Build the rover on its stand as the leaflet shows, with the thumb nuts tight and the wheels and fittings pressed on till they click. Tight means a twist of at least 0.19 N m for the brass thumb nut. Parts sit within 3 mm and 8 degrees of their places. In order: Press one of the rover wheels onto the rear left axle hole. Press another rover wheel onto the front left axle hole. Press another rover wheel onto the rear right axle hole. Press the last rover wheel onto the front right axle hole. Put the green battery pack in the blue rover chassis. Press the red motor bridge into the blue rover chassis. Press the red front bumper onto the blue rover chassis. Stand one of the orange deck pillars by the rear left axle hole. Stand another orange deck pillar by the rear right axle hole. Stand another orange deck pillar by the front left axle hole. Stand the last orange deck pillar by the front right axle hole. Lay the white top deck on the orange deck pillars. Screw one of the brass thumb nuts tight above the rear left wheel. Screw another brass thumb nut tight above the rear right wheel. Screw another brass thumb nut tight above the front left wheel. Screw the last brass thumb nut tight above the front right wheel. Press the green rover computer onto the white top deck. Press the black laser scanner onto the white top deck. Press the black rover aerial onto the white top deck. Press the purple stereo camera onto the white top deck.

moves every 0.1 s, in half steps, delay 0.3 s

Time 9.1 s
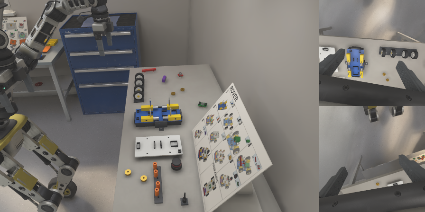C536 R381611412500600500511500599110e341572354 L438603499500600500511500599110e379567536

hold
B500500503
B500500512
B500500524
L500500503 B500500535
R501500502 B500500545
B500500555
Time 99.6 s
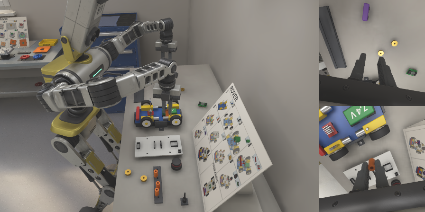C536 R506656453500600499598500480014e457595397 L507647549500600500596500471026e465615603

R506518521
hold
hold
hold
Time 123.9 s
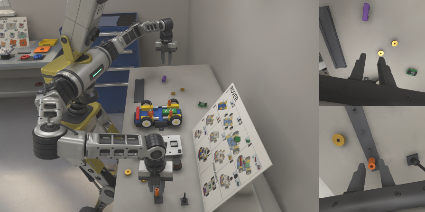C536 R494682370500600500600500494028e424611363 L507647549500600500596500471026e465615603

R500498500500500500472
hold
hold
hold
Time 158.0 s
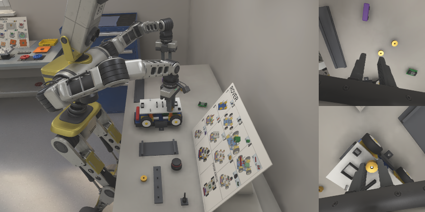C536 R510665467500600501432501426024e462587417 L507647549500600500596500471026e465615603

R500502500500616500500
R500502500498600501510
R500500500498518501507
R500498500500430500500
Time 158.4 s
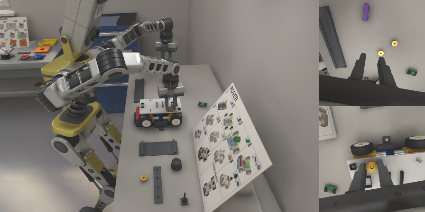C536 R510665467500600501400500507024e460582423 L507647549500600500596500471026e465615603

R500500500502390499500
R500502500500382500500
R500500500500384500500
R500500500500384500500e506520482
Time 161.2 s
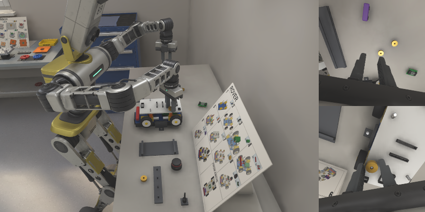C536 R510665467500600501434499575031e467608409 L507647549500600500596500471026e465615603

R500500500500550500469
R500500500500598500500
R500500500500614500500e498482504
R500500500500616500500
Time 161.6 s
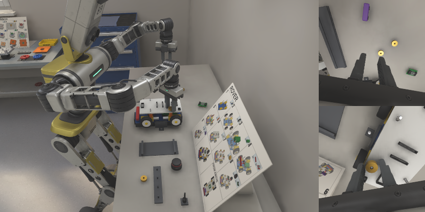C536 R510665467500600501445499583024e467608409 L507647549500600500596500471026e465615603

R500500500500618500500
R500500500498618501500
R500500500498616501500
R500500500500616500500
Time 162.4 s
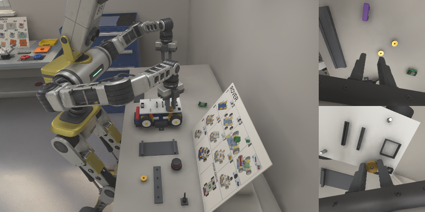C536 R510665467500600500588500547024e466602410 L507647549500600500596500471026e465615603

R500500500501616502500e496478508
R500500500500618500500
R500500500498618501500
R500500500498616501500
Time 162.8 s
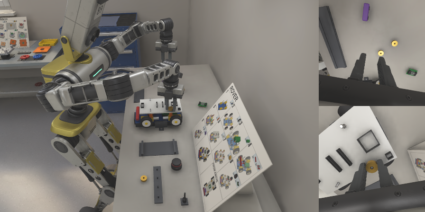C536 R510666467500600501587500450024e465597412 L507647549500600500596500471026e465615603

R500500500500616500500
R500500500500616500500
R500500500500616500500e493474516
R500500500500616500500
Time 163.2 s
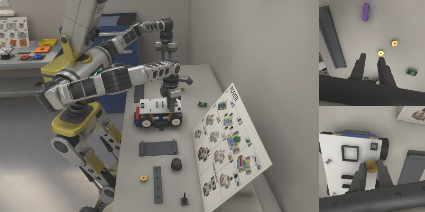C536 R510666467500600500515500401024e464593414 L507647549500600500596500471026e465615603

R500500500500616500500
R500500500500616500500
R500500500500616500500
R500500500501616502500e490474529
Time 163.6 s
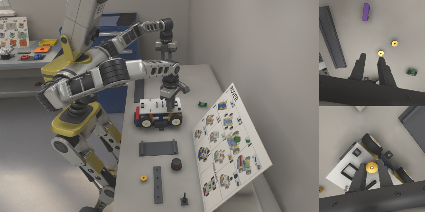C536 R510666467500600501432501426024e462588417 L507647549500600500596500471026e465615603

R500500500501616502500
R500500500498600501510
R500500500498520501507
R500500500500434500500
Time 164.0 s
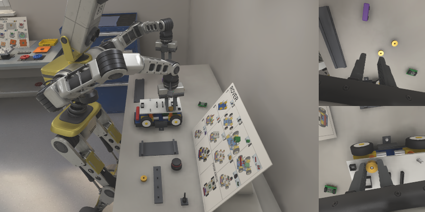C536 R510666467500600501400500507024e460582423 L507647549500600500596500471026e465615603

R500500500500396500500
R500500500500388500500
R500500500500388500500
R500500500500388500500
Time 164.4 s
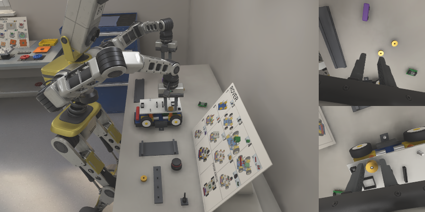C536 R510666467500600501402500480034e461584421 L507647549500600500596500471026e465615603

R502500499500390500500
R500502500502390499500
R500500500502390499500
R500500500500388500500
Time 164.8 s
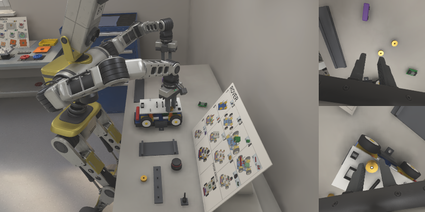C536 R510666467499600500442500418031e462588417 L507647549500600499596500471026e465615603

R500500500500388500500e504514492
R500500500502390499500
R500500500502390499500
R500502500500388500500
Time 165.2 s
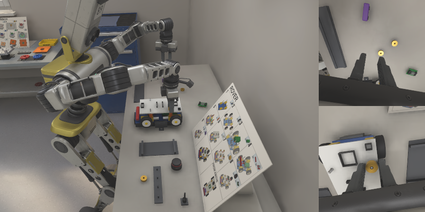C536 R510666467499600500534501406031e464594413 L507647549500600499596500471026e465615603

R500500500499388498500
R500500500500390500500
R500500500500390500500
R500500500502390499500e502508496
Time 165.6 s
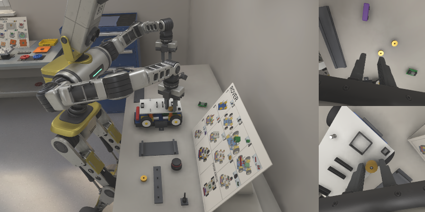C536 R510666467500600500593500464031e465599411 L507647549500600499596500471026e465615603

R498500501500388500500
R500500500500388500500
R500502500500390500500
R500500500500390500500
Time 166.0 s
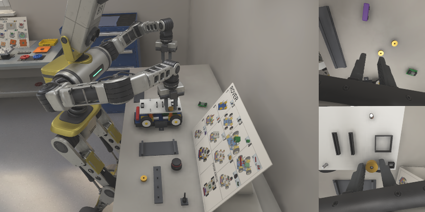C536 R510666467500600501593500537031e465601410 L507647549500600499596500471026e465615603

R498500501500388500500
R500500500502388499500
R500500500500390500500
R502500499500406500469
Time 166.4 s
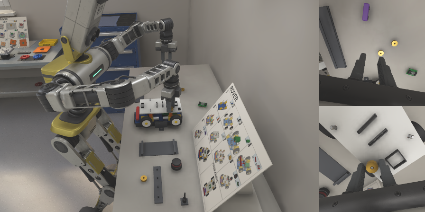C536 R510666467500600500533500594031e466604410 L507647549500600499596500471026e465615603

R500500500500484500500e500498500
R500502500500568500500
R500502500500604500500
R500502500500610500500e498484504
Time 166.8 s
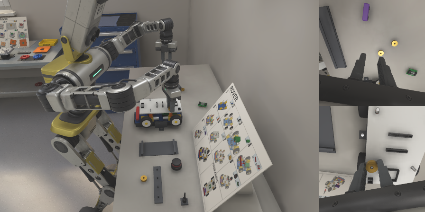C536 R510666467500600501464499593024e467608409 L507647549500600499596500471026e465615603

R500502500500610500500
R500502500500610500500
R500502500500610500500
R500502500501610502500
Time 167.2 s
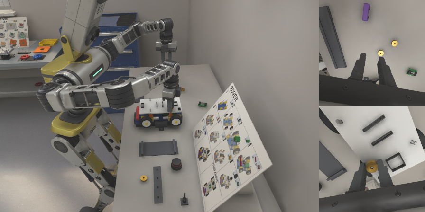C536 R510666467500600501549499587024e466604409 L507647549500600499596500471026e465615603

R500502500501610502500e498482507
R500502500498610501500
R500502500498610501500
R500502500501612502500
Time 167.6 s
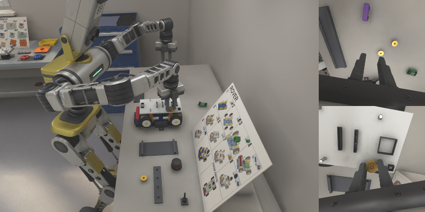C536 R510666467500600501598500521024e465601410 L507647549500600500596500471026e465615603

R500502500501612502500
R500502500500610500500
R500502500500610500500e494476512
R500502500498610501500
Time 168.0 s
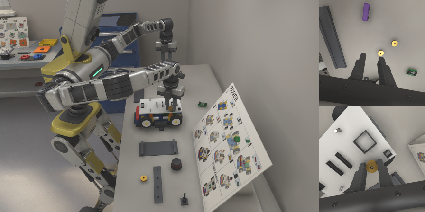C536 R510666467500600501580500440024e465598412 L507647549500600500596500471026e465615603

R500502500498610501500
R500502500500610500500
R500502500500612500500
R500502500500612500500
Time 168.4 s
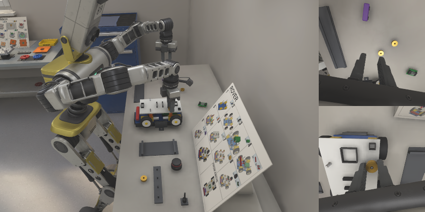C536 R510666467500600500509500400024e464593414 L507647549500600500596500471026e465615603

R500500500500612500500
R500500500501604502500e492476519
R502500499501566502500
hold
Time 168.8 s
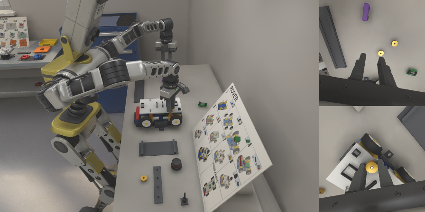C536 R510666467500600500431500427025e462588417 L507647549500600500596500471026e465615603

hold
hold
R500500500500544500500
R500500500500588500500
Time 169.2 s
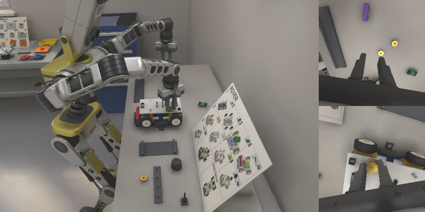C536 R510666467500600501413500450024e462586419 L507647549500600500596500471026e465615603

R498500501498602501500
R500500500498596501500
R500500500500560500500
hold
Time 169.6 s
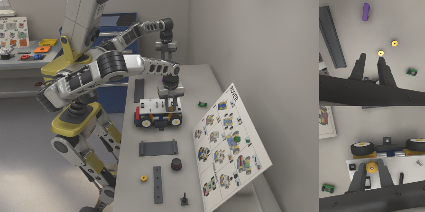C536 R510666467500600501400500500024e460583422 L507647549500600500596500471026e465615603

R501500502500504500500
hold
R502500499500502500510
R502500499500502500509
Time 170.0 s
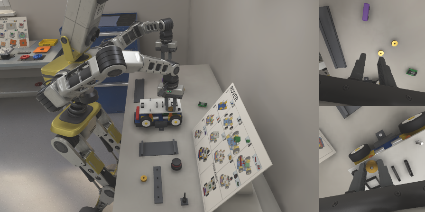C536 R510666467500600500403500526024e460582423 L507647549500600500596500471026e465615603

R500500500
hold
R498494501
R500468500
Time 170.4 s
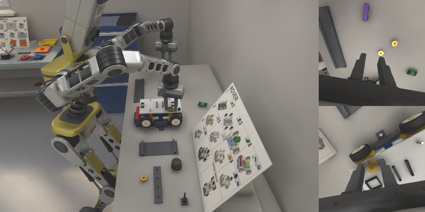C536 R510666467500600500404500527033e460582423 L507647549500600500596500471026e465615603

R498444494500494500500
R485454463500472500500
R475482431500450500500
R469510411500436500500
R464528405500432500506
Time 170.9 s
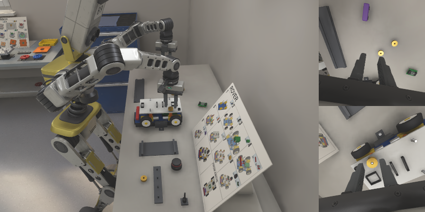C536 R509658465500600500402500522033e457578419 L507647549500600499596500471026e465615603

R463534404500430500500
R464534405500430500500
R464534405498430501500
R464534405498430501500e456542414
